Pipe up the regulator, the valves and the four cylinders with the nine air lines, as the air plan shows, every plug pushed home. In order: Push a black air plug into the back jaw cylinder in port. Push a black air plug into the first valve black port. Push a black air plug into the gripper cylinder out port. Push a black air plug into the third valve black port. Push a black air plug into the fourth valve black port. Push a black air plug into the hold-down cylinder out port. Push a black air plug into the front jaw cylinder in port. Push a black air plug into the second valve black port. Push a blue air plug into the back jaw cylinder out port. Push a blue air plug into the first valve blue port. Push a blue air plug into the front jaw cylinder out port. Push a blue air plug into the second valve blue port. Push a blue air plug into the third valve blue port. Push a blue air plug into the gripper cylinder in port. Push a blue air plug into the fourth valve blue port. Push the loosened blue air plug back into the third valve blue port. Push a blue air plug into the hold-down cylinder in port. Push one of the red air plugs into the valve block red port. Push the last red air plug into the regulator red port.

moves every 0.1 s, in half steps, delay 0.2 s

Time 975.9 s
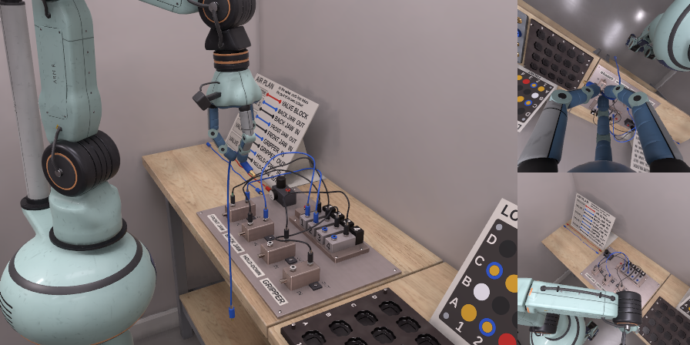C526 R488588461503600493455508589007t500485646i509504647m491505647e408514503

hold
hold
hold
hold
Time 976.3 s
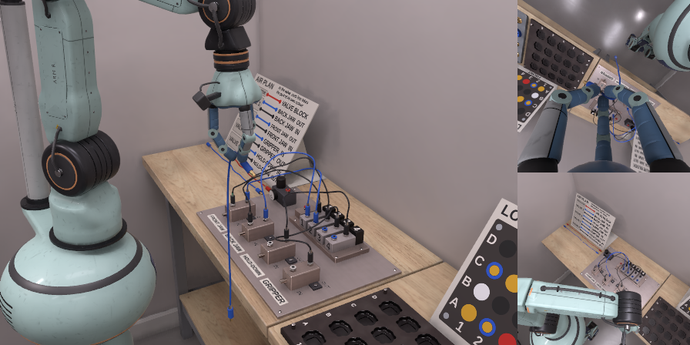C526 R488588461503600493455508589007t500485646i509504647m491505647e408514503

hold
hold
hold
hold
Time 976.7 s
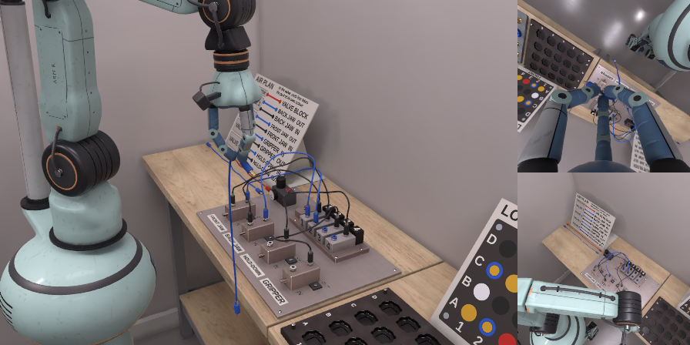C526 R488588461503600493455508589007t500485646i509504647m491505647e408514503

hold
R500488498498498498500
R502476498
R502466498498498498500
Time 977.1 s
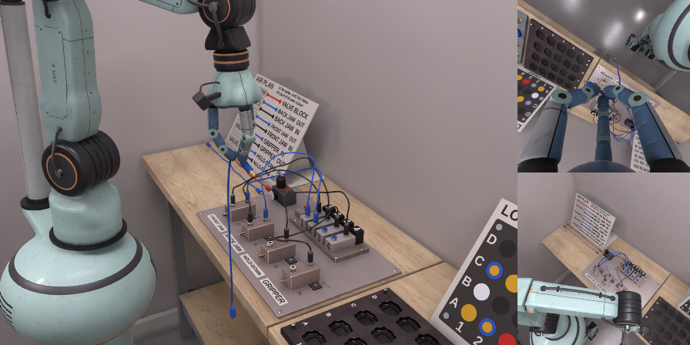C526 R488588461503600493454508589007t500485646i509504647m491505647e407514503

R504460496
R506456495498496498500
R510458497498496498500
R512456499496496498500
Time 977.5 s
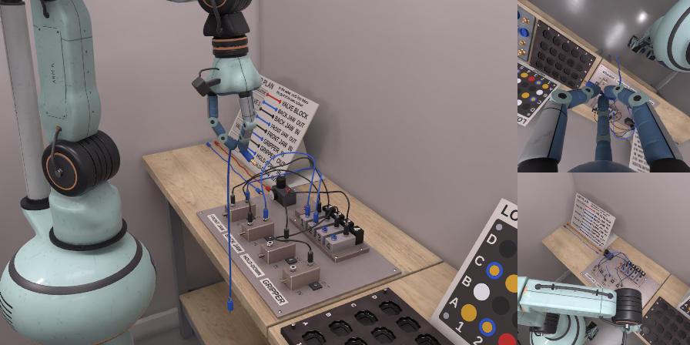C526 R488580460505599491453510588007t500485646i509504647m491505647e407514504

R516458498496496498500
R520462498496494498500
R528468499498494498500
R535474504498494498500
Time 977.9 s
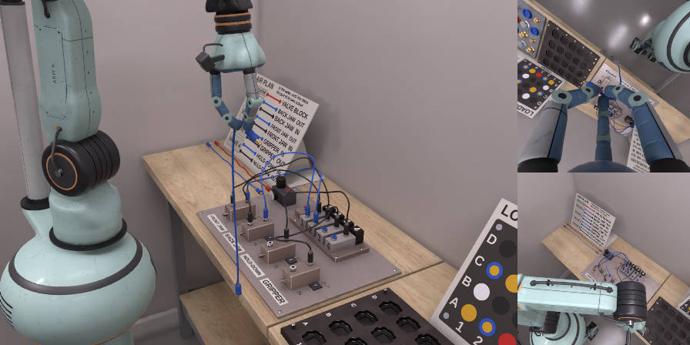C526 R491571459507599488450513586007t500485646i509504647m491505647e408514503

R539480508498494500500
R541484507498496500500
R541488507500496498500
R541492509500496498500
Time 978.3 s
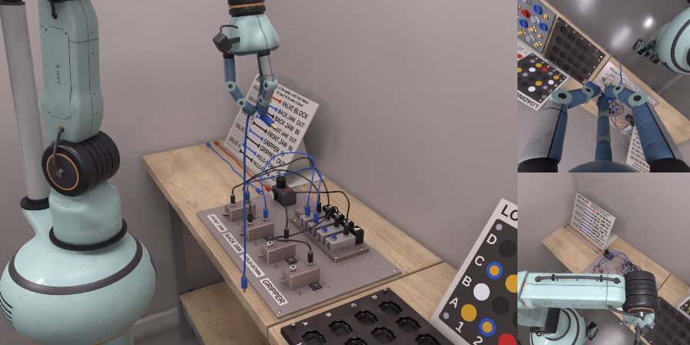C526 R499565460507599487447515583007t500485646i509504647m491505647e415515500

R543492509498494498500
R544496511498494498500
R542498515498496496500
R540498518495496494500
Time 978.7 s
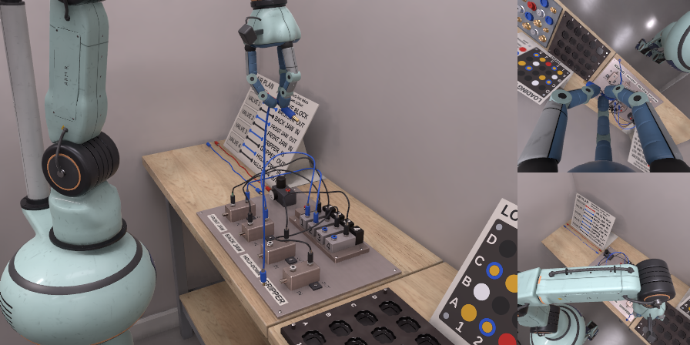C526 R509564463509599486443517581007t500485646i509504647m491505647e422516498

R540500518493496495500
R540500518493496495500
R540502520493496495500
R538502520493496493500
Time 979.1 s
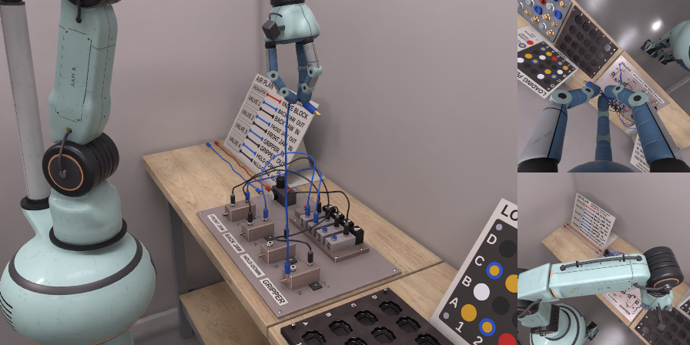C526 R517563466512598483442521579007t500485646i509504647m491505647e427517498

R539502522493496493500
R539504522493496495500
R540504520493496495500
R540504520493496493500
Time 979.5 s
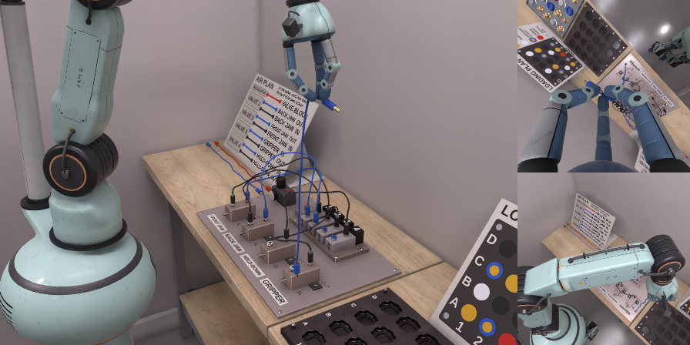C526 R526564470517596478441528576007t500485646i509505647m491505647e431518498

R538504520493496493500
R536504520493496495500
R536506520493496495500
R538508520495498494500
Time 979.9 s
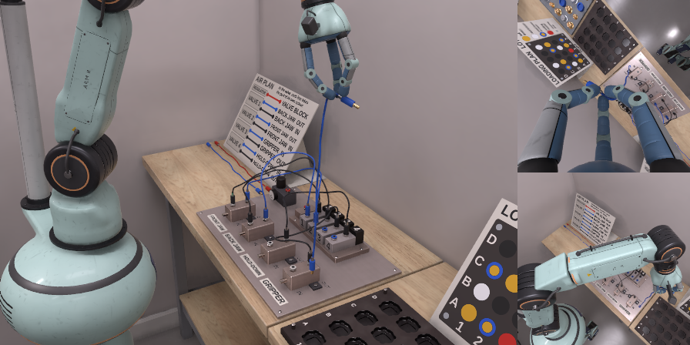C526 R535565475522594473440534572007t500485646i509505647m491505647e436520499

R539510522498500496500
R538512520498500496500
R536514520
R536516520498500498500
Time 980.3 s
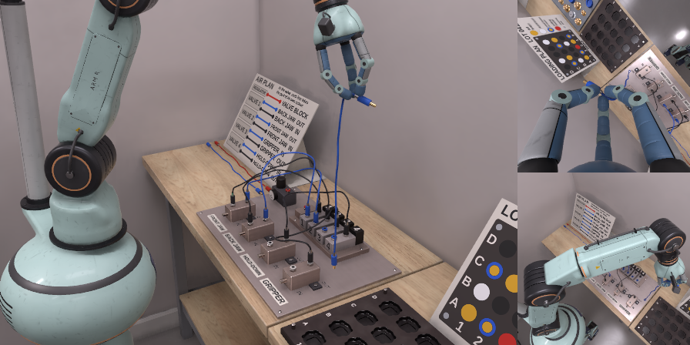C526 R544567479525592471440538571007t500485646i509505647m491505647e442523501

R536518516498500498500
R536520516498500496500
R534520514498500496500
R528516513498500498500
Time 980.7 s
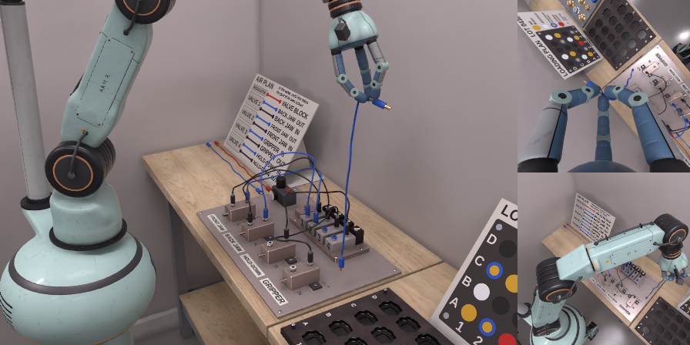C526 R551570483526592469441540570007t500485646i509505647m491505647e449526502

R519510510
R509506505
hold
hold
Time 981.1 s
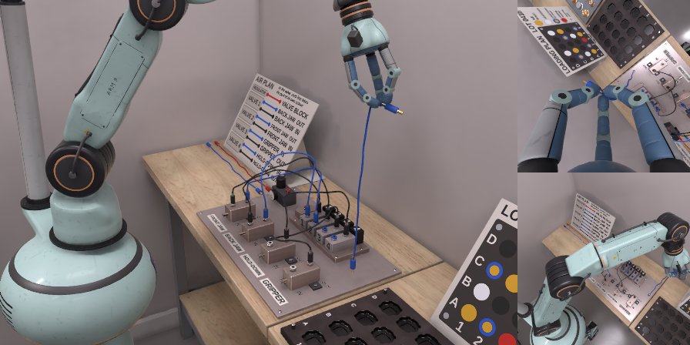C526 R556573485526591468441541569007t500485646i509505647m491505647e453528503

hold
hold
hold
hold
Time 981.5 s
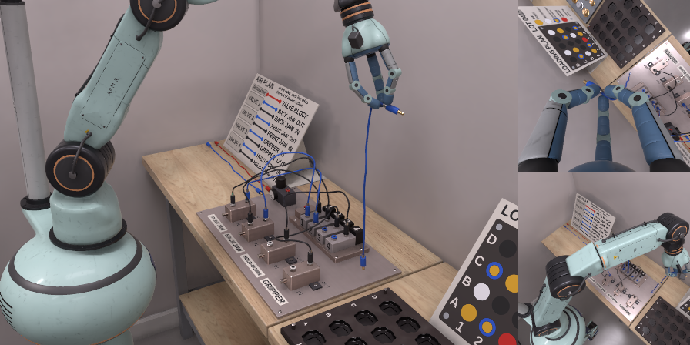C526 R556573485527591468441542569007t500485646i509505647m491505647e453528503

hold
hold
hold
hold
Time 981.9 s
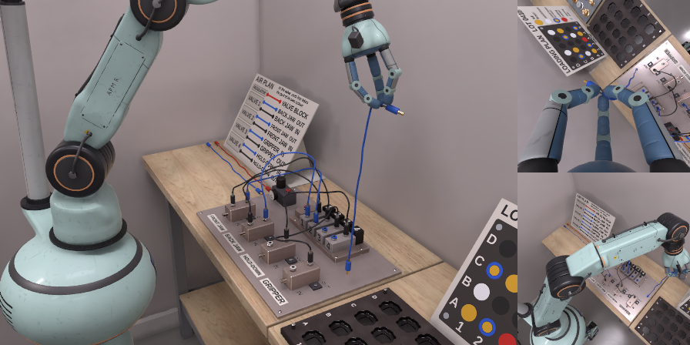C526 R556573485527591468441542569007t500485646i509505647m491505647e453528503

hold
hold
hold
hold
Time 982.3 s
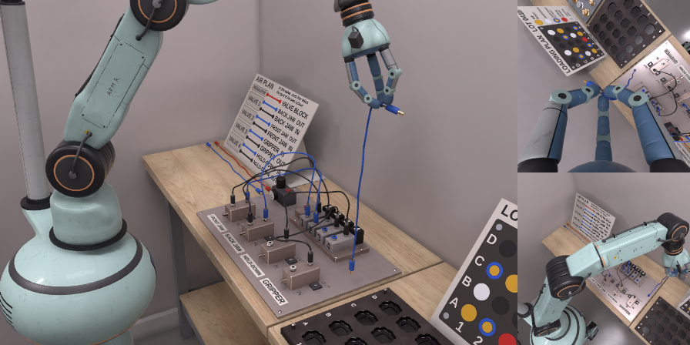C526 R556573485527591468441542569007t500485646i509505647m491505647e453528503

hold
hold
hold
hold
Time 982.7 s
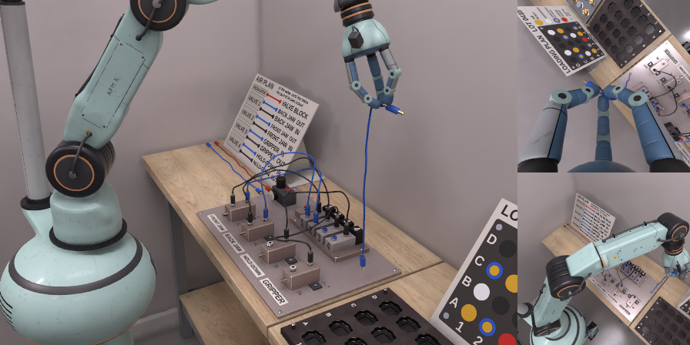C526 R556573485527591468441542569007t500485646i509505647m491505647e453528503

hold
hold
hold
hold
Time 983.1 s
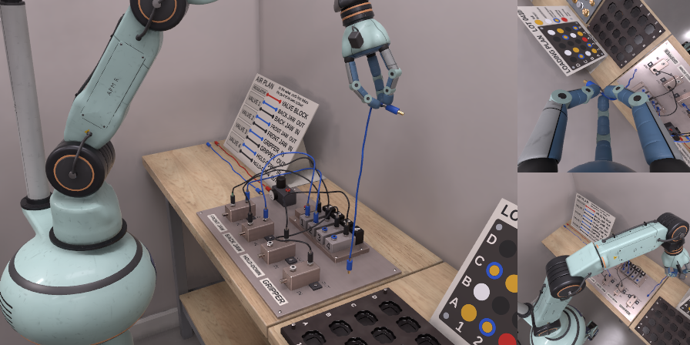C526 R556573485527591468441542569007t500485646i509505647m491505647e453528503

hold
hold
hold
hold
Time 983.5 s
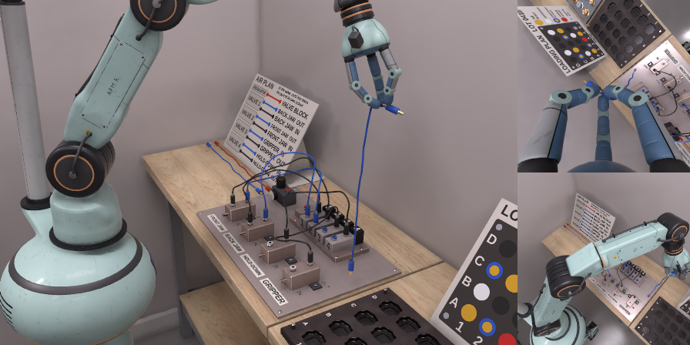C526 R556573485527591468441542569007t500485646i509505647m491505647e453528503

hold
hold
hold
hold
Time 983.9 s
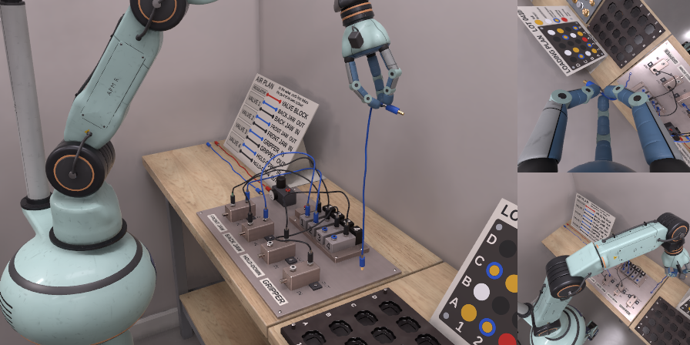C526 R556573485527591468441542569007t500485646i509505647m491505647e453528503

hold
hold
hold
hold
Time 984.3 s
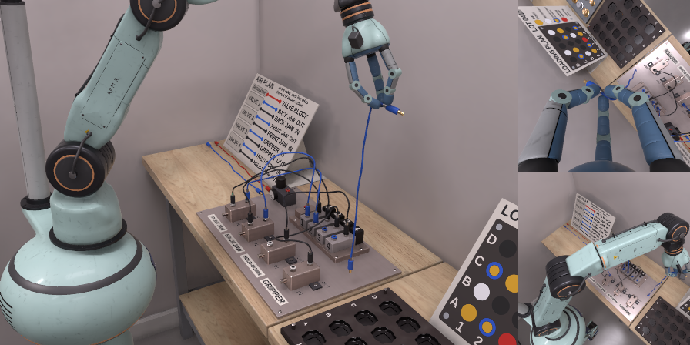C526 R556573485527591468441542569007t500485646i509505647m491505647e453528503

hold
hold
hold
hold
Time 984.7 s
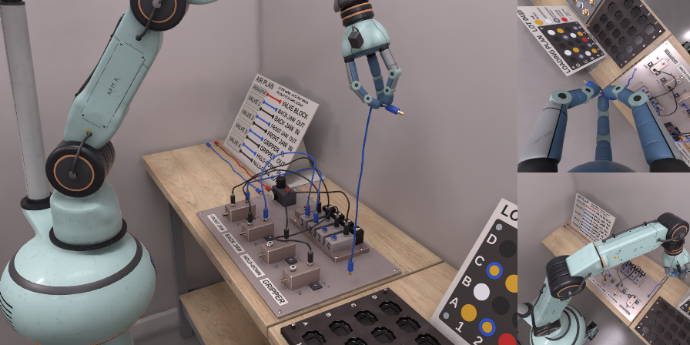C526 R556573485527591468441542569007t500485646i509505647m491505647e453528503

hold
hold
hold
hold
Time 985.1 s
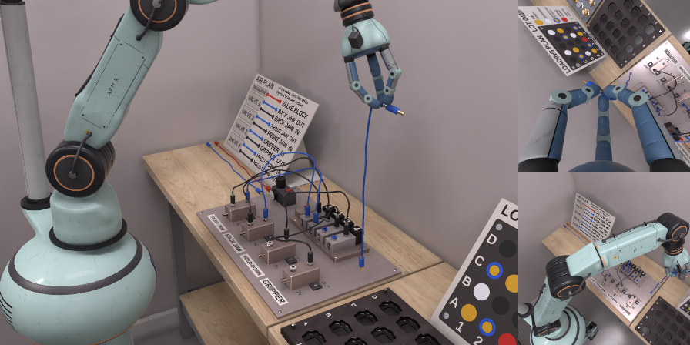C526 R556573485527591468441542569007t500485646i509505647m491505647e453528503

hold
hold
hold
hold
